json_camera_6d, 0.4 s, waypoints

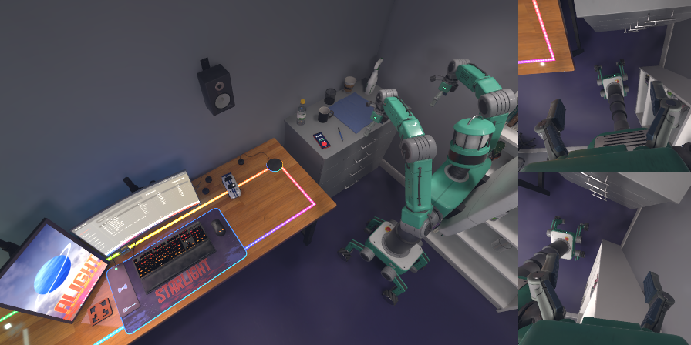R 1029 -415 1538, 6 57 82, 76 -56 34, 116. L 617 -234 1444, 6 57 82, 76 -56 34, 116. Base. Camera 1581, -6 -57 -82
{"right": {"position": [1.029, -0.415, 1.538], "rotation": [-0.652, -0.602, 0.462, 0.756, -0.561, 0.336], "gripper": 0.116}, "left": {"position": [0.617, -0.234, 1.444], "rotation": [-0.652, -0.602, 0.462, 0.756, -0.561, 0.336], "gripper": 0.116}, "base": [0.000, 0.000, 0.000]}

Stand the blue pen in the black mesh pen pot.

{"right": {"position": [1.027, -0.414, 1.536], "rotation": [-0.652, -0.602, 0.461, 0.756, -0.562, 0.335], "gripper": 0.116}, "left": {"position": [0.616, -0.233, 1.443], "rotation": [-0.652, -0.602, 0.461, 0.756, -0.562, 0.335], "gripper": 0.116}, "base": [0.017, -0.005, -0.012]}
